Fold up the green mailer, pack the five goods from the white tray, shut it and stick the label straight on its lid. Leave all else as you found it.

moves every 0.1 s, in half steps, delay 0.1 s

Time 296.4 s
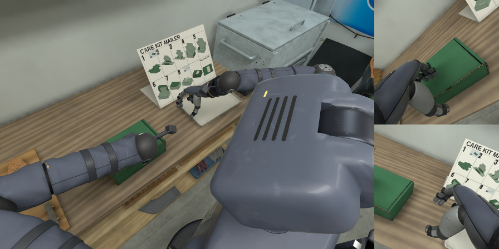C551 R508649391471594482433494574055t515513624i524583626m506582625r490540566l479539559e619604386 L461659343498600501561502421068t515495624i521411625m504411625r488411622l473409609e419588271

R577500563513510499500t500499500i500500499m500500501r500500501l500500501 L458490516494536499500t501484499i500509500m500506500r500504500l500504500
R581500564513510499500i500499500m500499500 L458490514496536499500t500497500i500502500m500501500
R580498566515510499500t500499500 L460490514496538499500t500491499i500506499m500505499r500504500l500503500
R579498564515512499500t500505499i500497500m500497499r500500499l501500499 L460488514496538499500t499506501i500499500m500502500l500502500
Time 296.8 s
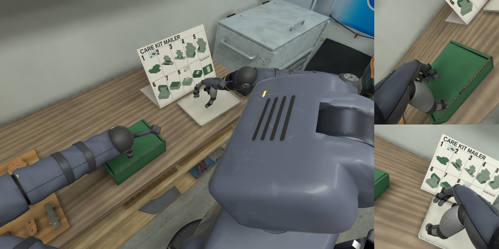C551 R525649406470595493439487578052t515515624i524581625m506581626r490540566l478539560e633604374 L452656346498600497538498408050t516482624i521419625m504416625r488415622l473414609e416586261

R579498564513512499500t500502500i500497500m500497500r500500499l501500500e537502453 L458488516494536499500t500503500i500502500m500504500r500503500l500503500
R578498566513510499500t500507500i500496500m500496500l500500499e530506455 L458490516494536499500t500504500r500503500
R578498566515510499500t500500501i500498500m500498500l500500501e525504460 L460490516496538499500t500499500i500503500m500504500r500504500l500503500
R576498565515510499500t500505500i500497500m500498500l500500499e519502467 L460490514496538499500t500493500i500503500m500501500
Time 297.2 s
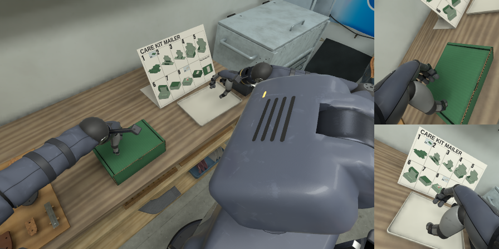C551 R542648421471596505445479581045t515518624i524578625m506578625r490540566l479539559e642604363 L443654350498600493511493401051t515486624i521420625m504420625r488418622l473417609e415586256

R577500563513510499500t500499500i500499500m500499500l501500500 L460490514496536501500t500497500i500503500m500503500r500503500l500503500
R579500564513510499500i500499500m500499500r500500501 L460492514494538501500t500494500i500504500r500503500l500503500
R579498564515510497500t500499500l500500501 L460490514494538499500t501485497i500509499m500506499r500504500l500504500
R579498564515512497500i500499500m500498500 L460490514496538499500t500499500i500501500m500501500
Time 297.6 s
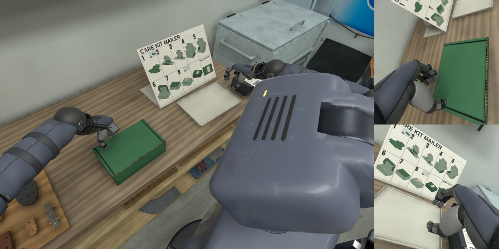C551 R559648436473595517451471582041t515519624i524575625m506576625r490540566l479539559e646604356 L434651353496599490483490402042t515481624i521424625m504423625r488423622l473421609e414589257

R579500564513512499500t500502500i500497500m500497500e504502489 L460490514496536501500t500493499i500505500m500504500r500503500l499503500
R578500566513510499500t500506499r500500499l500500499e503506495 L469492512496528501500t499506501i500499500m500502500
R578498566515510499500t500502500i500497500m500498500l501500500 L478494508496520499500m500502500l500501500
R580498566515510499500t500507499i500497499m500497499l500500499 L489496504498512500500i500498500
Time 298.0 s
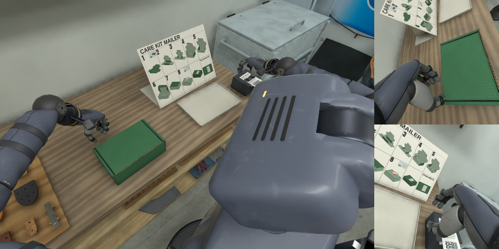C551 R577648450476593528457464583037t515521624i524573625m506573625r490540566l478539560e647604354 L426649356494599488459486410030t515474623i521429625m504427625r488426622l472424609e415594262

R579498564515510499500t500500501i500498500m500498500l501500500
R577498563515510499500t500505499i500497500m500498500
R575498561513510499500t500498501i500499501m500499501r500500501e493518513
R561498550511510498500t500499500 Le500496498
